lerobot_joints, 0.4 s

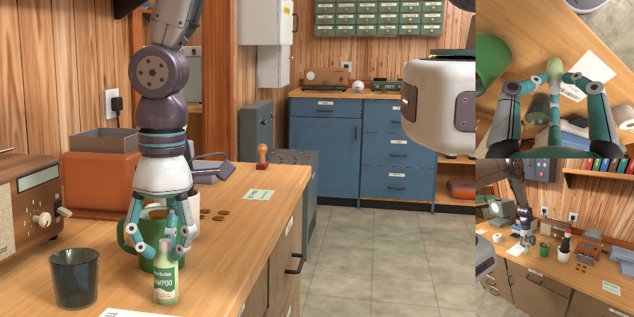R joints -6 66 97 17 -89, 438 42 935, 0 0 -100, -10 100 0, 25, tips 0 -19 123, 16 9 123, -17 10 122. Torso joints 830. Camera 179 689 1194, 24 -95 -20, -97 -24 0
{"j1.pos": -6.2, "j2.pos": 66.4, "j3.pos": 96.7, "j4.pos": 16.9, "j5.pos": -89.2, "grip.pos": 21, "thumb_x.pos": 0.0, "thumb_y.pos": -19.4, "thumb_z.pos": 122.6, "index_x.pos": 16.4, "index_y.pos": 9.5, "index_z.pos": 122.5, "middle_x.pos": -16.6, "middle_y.pos": 9.6, "middle_z.pos": 122.3, "t1.pos": 830.0}

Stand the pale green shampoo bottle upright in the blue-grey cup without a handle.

{"j1.pos": -6.4, "j2.pos": 59.7, "j3.pos": 99.2, "j4.pos": 21.1, "j5.pos": -89.0, "grip.pos": 8, "thumb_x.pos": 0.0, "thumb_y.pos": -6.6, "thumb_z.pos": 116.6, "index_x.pos": -0.3, "index_y.pos": 0.2, "index_z.pos": 113.4, "middle_x.pos": -1.1, "middle_y.pos": 0.7, "middle_z.pos": 113.5, "t1.pos": 830.1}
